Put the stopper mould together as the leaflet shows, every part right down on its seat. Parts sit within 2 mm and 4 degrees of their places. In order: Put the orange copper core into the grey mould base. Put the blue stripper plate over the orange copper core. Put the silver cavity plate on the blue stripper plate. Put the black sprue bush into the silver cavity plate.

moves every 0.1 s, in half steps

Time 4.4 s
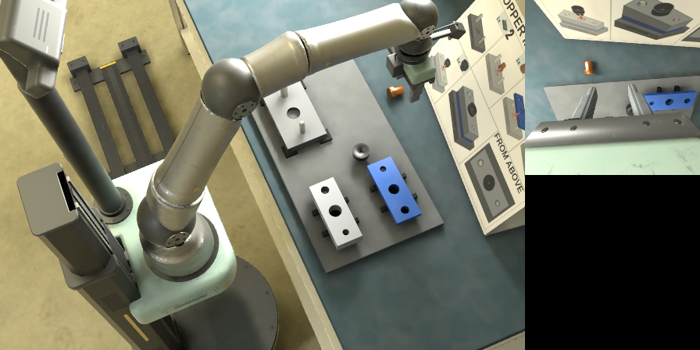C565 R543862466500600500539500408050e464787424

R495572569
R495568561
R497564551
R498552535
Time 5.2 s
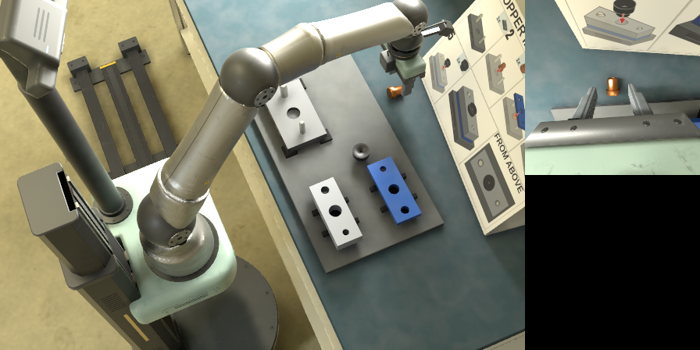C565 R542881480500600500539500408050e470793433

R500502500
R500512500
R500522500500498500500
R500532500
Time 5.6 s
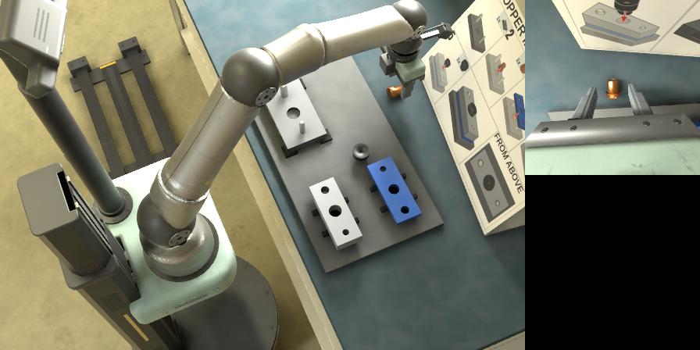C565 R542884480500600500539500408050e471794433

R500536500
R501530501
R500522500500500500483
R500514500
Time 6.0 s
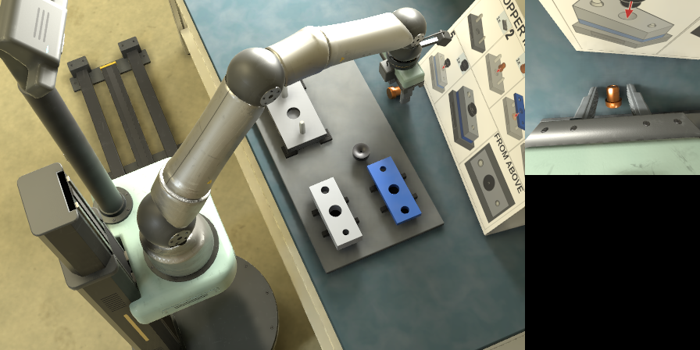C565 R542890481500600500539500408033e472796434

R500508500
hold
hold
R500498500500500500476
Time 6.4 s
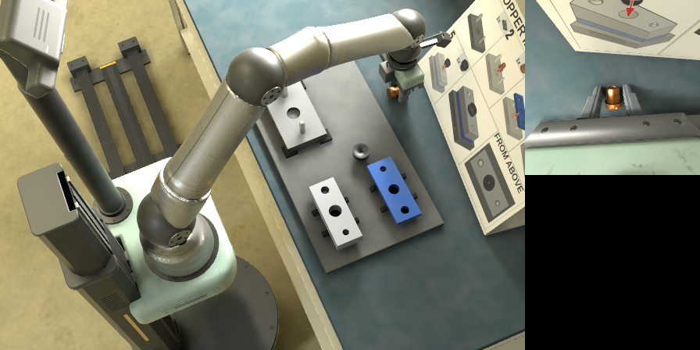C565 R542891481500600500539500408021e473796435

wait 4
R500500500
hold
hold
R499482499
R497466497500496500500
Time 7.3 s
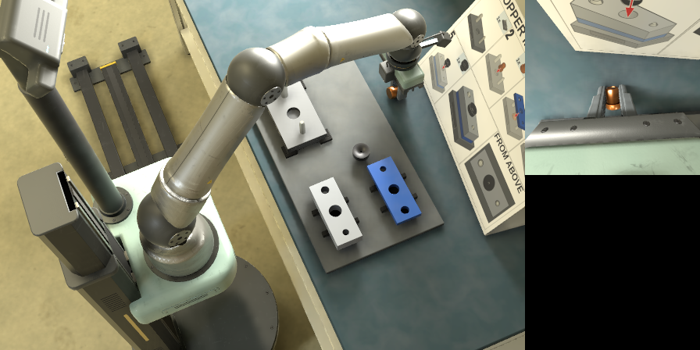C565 R542890480500600500539500408020e472795434

R485464493500480500500
R473470487500462500500
R466478486500444500500
R468490484499434501500
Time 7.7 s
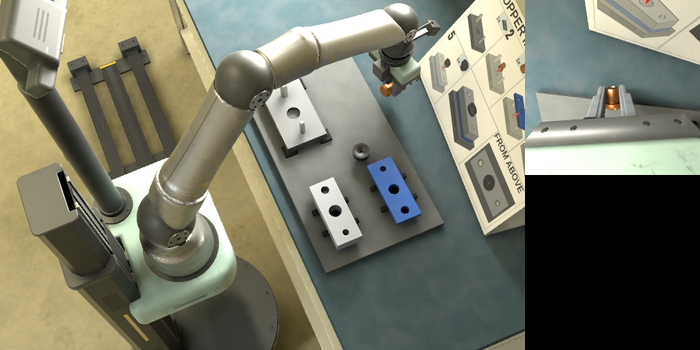C565 R537883478501600500563500422020e468791430

R468498484499430501500
R465500484500430500500
R465500484500430500500
R465502484499430501500
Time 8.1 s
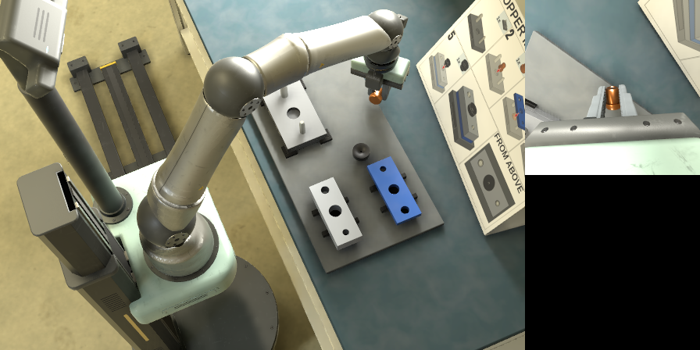C565 R529883475500600500594500465020e464787424

R465506484499430501500
R465510484501436501500
R472516486501458501500
R482520490500480500500
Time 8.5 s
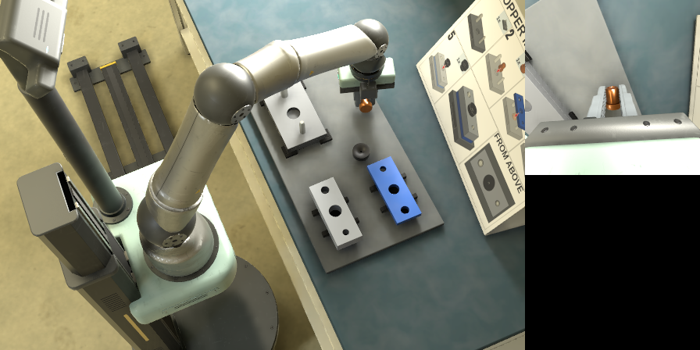C565 R522885471500600500600500509020e461784420

R490516496500492500500
R496508499
hold
R501502501500500500526
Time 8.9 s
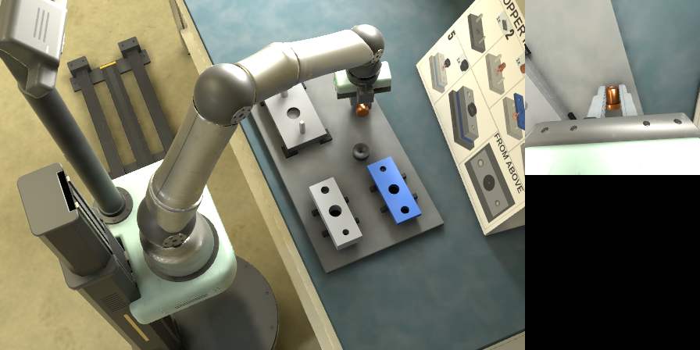C565 R521888471500600500599500513020e461784420

hold
hold
hold
hold
hold
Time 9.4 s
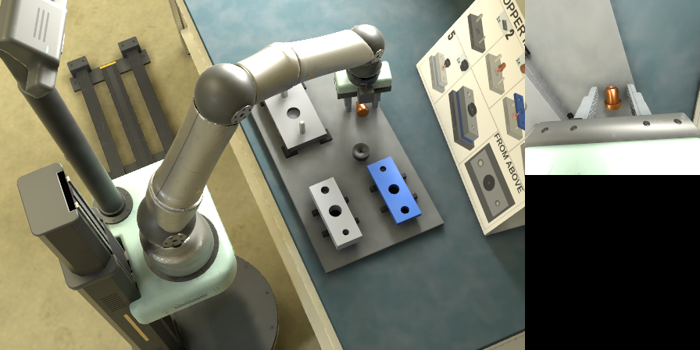C565 R521888471500600500599500513046e461785420

R500486497493500499500
R500472497480500497503
R499474496459500495500
R501482493439500492500
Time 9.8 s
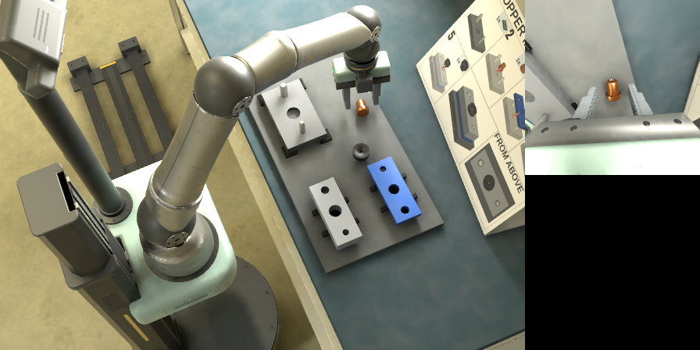C565 R521883470502598478599500513049e461785424

R503490494429500491500
R500496497427500491500
R500500497425500489500
R500500500427500491500
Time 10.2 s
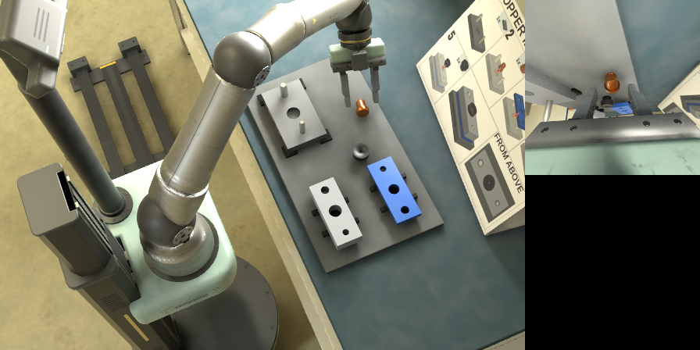C565 R521882469509572431599500512049e466796443

R500502503435500491500
R500506506448500492500
R497504503469500497500
hold
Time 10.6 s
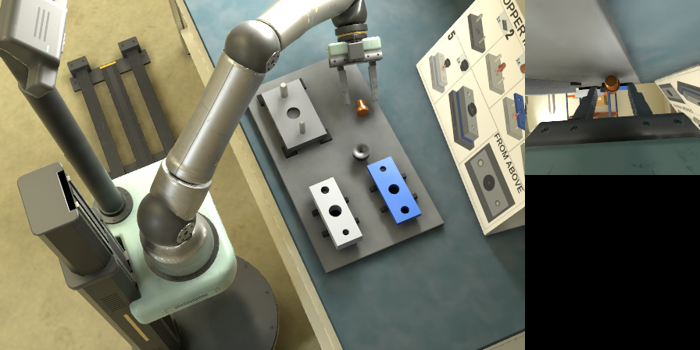C565 R521883470511547412599500512049e469809458

hold
hold
R501506499
R501512499
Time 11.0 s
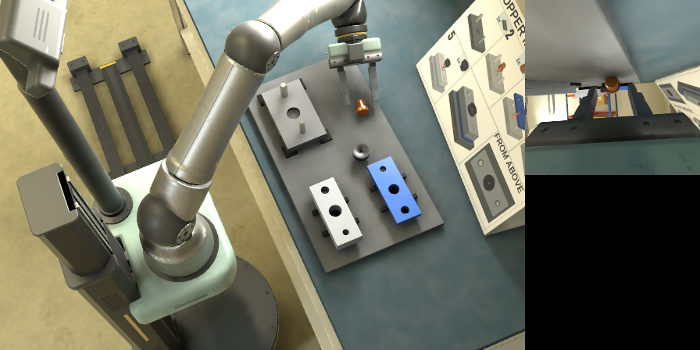C565 R521883470511547412599500512049e470809458

R500514500
R500512500500502500484
R500510500
hold
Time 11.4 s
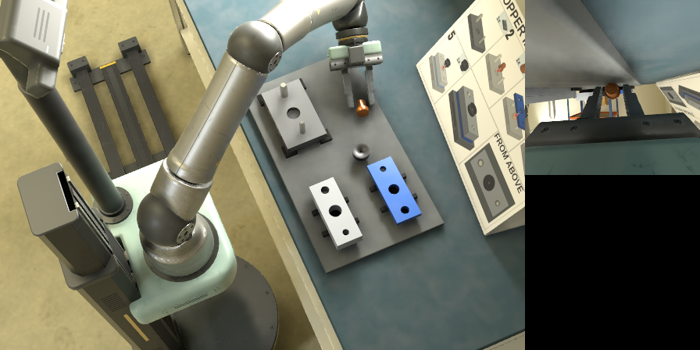C565 R521886470510547412599500511033e470810459

R500502500
R500502500500500500476
hold
hold
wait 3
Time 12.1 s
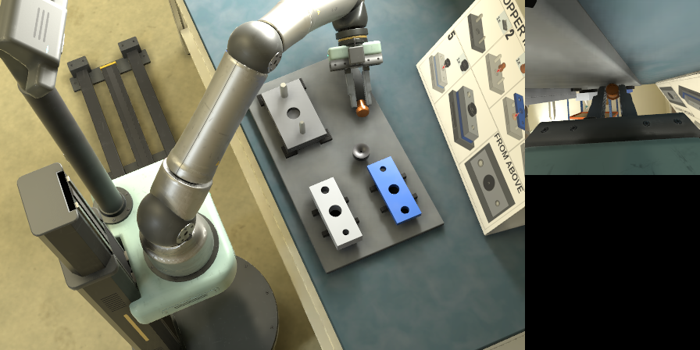C565 R521886470510547412599500511020e471810459

R499482499
R496462499503500500500
R486450497516498502500
R475450494530494505500
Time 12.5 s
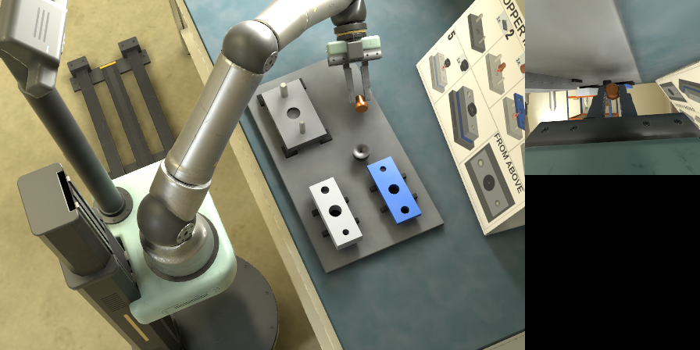C565 R520879469510551415599500512020e468805455

R465462493549492508500
R462480495564490511500
R459492498569490513500
R458496500571490515500
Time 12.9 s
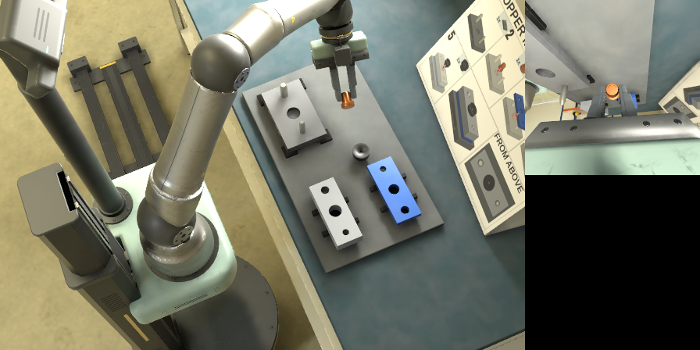C565 R512874468511583446598500520020e457787435

R456496501569490516500
R453498501571490518500
R452498500569490519500
R453496498568490520500
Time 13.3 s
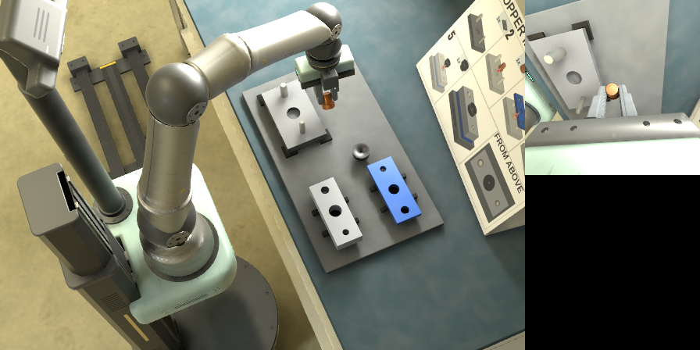C565 R501874468501600496596500528020e441777415

R452496500568490523500
R451494498568490523500
R448494495565490523500
R448498492556490520500
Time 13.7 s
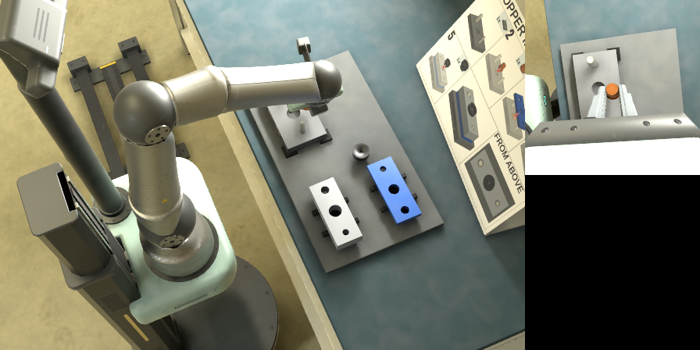C565 R490873468484589543594500535020e431775407

R462508493537494515500
R477514494515496507500
R489512497
hold
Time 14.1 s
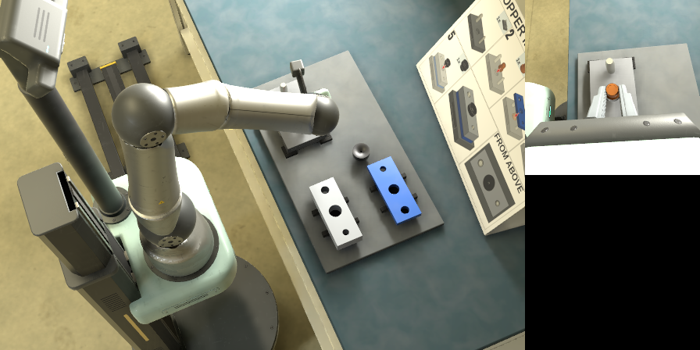C565 R484875466477579557593500538020e431775406

hold
hold
R500502500
R500506500
R500510500
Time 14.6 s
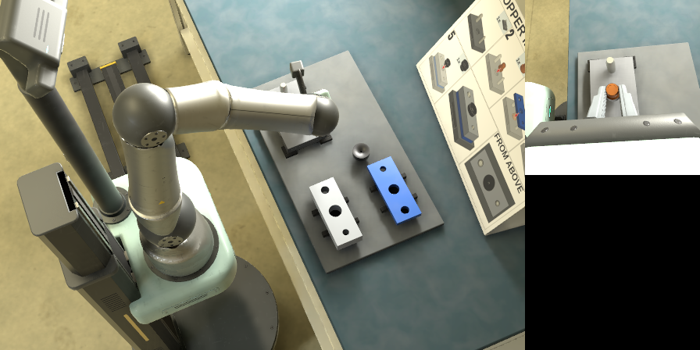C565 R484876466477579556592500538020e431775406

R501512499
R501510499
R500510500
R500510500
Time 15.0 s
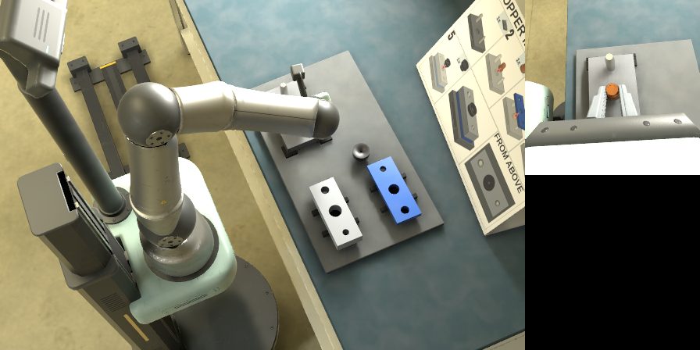C565 R484878466477579556592500538020e433775407

R500510500
R500510500
R500512500
R500512500
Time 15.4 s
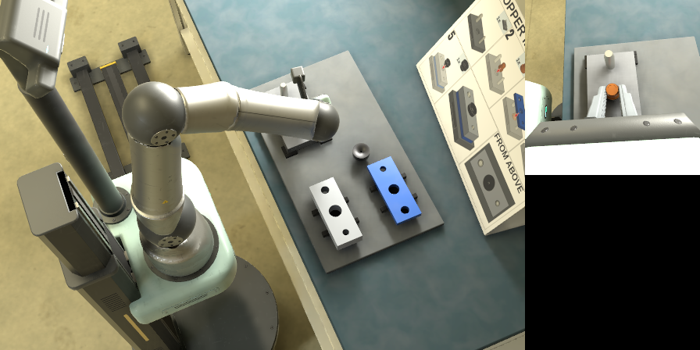C565 R484881466477579556592500538020e435775407

R500510500
R500500500
hold
hold
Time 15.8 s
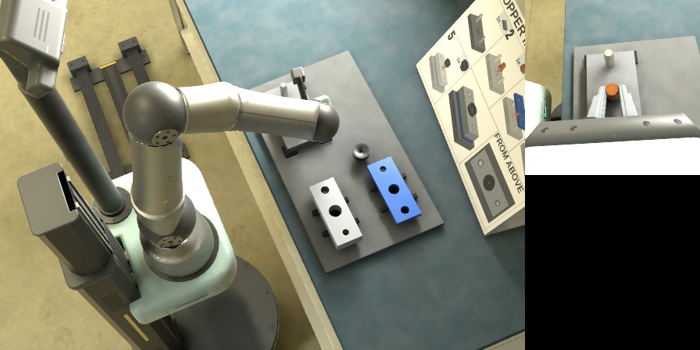C565 R484881466477579556592500538020e435775407

hold
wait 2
R500500500500500500516
hold
hold
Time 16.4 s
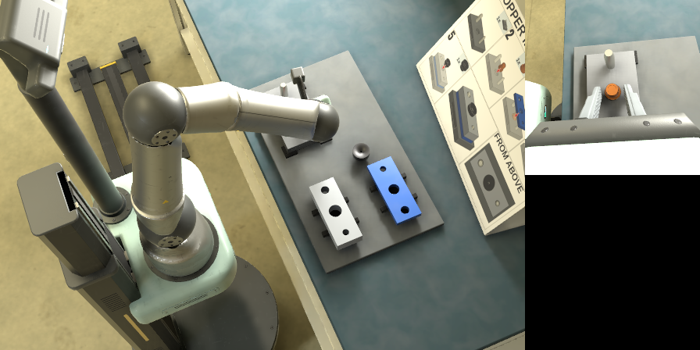C565 R484881466477579556592500538036e435775407

hold
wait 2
R500482500
R501464499
R509452492
